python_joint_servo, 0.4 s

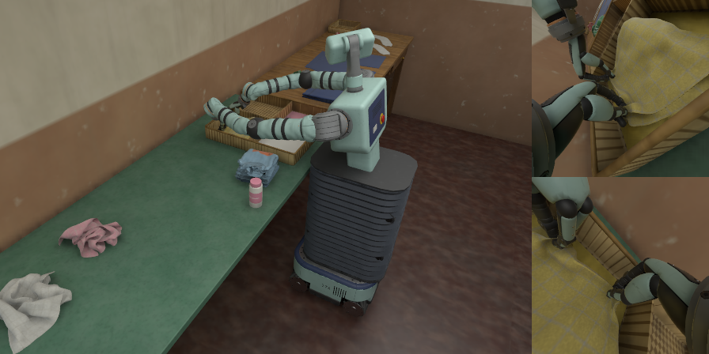R joints 89 28 -72 59 70 -71 78, 706 -57 37, 0 0 -100, 100 0 0, 0, tips 18 33 105, 18 42 105, 4 38 104. L joints 81 21 -33 34 102 -80 -52, 703 71 38, 21 0 -98, -10 99 -2, 0, tips 14 -46 102, 19 -54 105, 4 -30 100. Torso joints 171. Base. Camera -304 1458 1016, 38 -70 -60, -87 -49 2
right.servo_j([1.547, 0.490, -1.260, 1.023, 1.226, -1.239, 1.360])
right.gripper.move(0.000)
right.move_thumb(0.018, 0.033, 0.105)
right.move_index(0.018, 0.042, 0.105)
right.move_middle(0.004, 0.038, 0.104)
left.servo_j([1.415, 0.362, -0.569, 0.595, 1.784, -1.390, -0.901])
left.gripper.move(0.000)
left.move_thumb(0.014, -0.046, 0.102)
left.move_index(0.019, -0.054, 0.105)
left.move_middle(0.004, -0.030, 0.100)
torso.move(0.171)
base.move(0.000, 0.000, 0.000)

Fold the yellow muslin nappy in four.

right.servo_j([1.554, 0.514, -1.255, 1.076, 1.238, -1.275, 1.392])
right.move_thumb(0.017, 0.063, 0.089)
right.move_index(0.016, 0.024, 0.095)
right.move_middle(0.005, 0.030, 0.099)
left.servo_j([1.396, 0.390, -0.574, 0.682, 1.783, -1.411, -0.837])
left.move_thumb(0.017, -0.068, 0.089)
left.move_index(0.017, -0.036, 0.098)
left.move_middle(0.004, -0.029, 0.100)
